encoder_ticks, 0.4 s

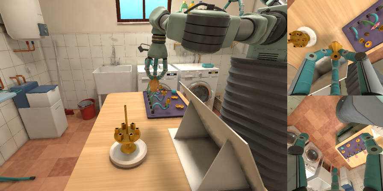R joints 130 30 -81 100 -104 142 115, 362 -125 571, 0 0 -100, 0 100 0, 142, tips 0 -82 147, 71 41 147, -71 41 147. L joints 105 104 -93 122 -132 121 -54, 276 532 284, 8 4 -100, 86 -51 5, 18, tips 0 19 147, 15 -8 146, -13 -7 145. Torso joints 506. Base. Camera -266 885 452, 82 -44 -38, -48 -88 -2
3524,2392,1129,3182,864,3661,3355,142,0,-82,147,71,41,147,-71,41,147,3238,3227,992,3437,543,3422,1439,18,0,19,147,15,-8,146,-13,-7,145,506,0,0,2048

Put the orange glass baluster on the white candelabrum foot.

3520,2393,1130,3187,863,3658,3359,142,0,-82,147,71,41,147,-71,41,147,3193,3303,1124,3269,471,3546,1276,3,0,8,142,7,1,141,-7,0,141,508,0,0,2048
